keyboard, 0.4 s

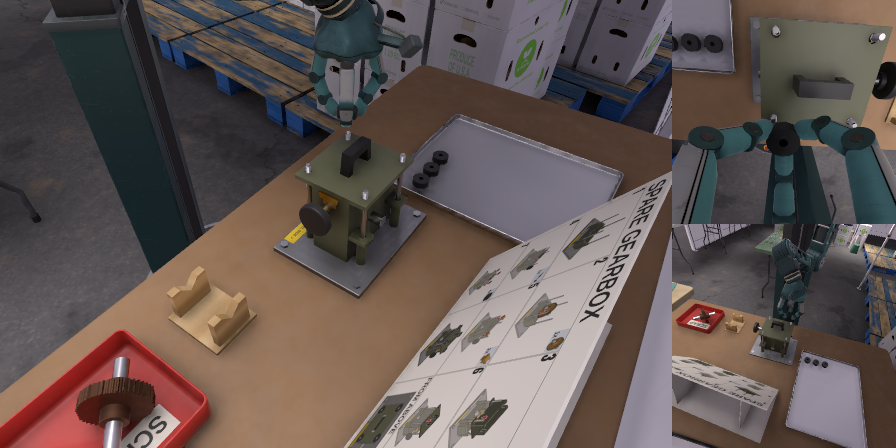R 19 366 609, 0 100 0, -88 0 -47, 24, tips 0 -21 151, 17 10 151, -17 10 151. Base. Camera 571, 1 70 71, 100 -1 0

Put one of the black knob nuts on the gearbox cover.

> a35 f1 s47 e2 x15 index 0 -1 0
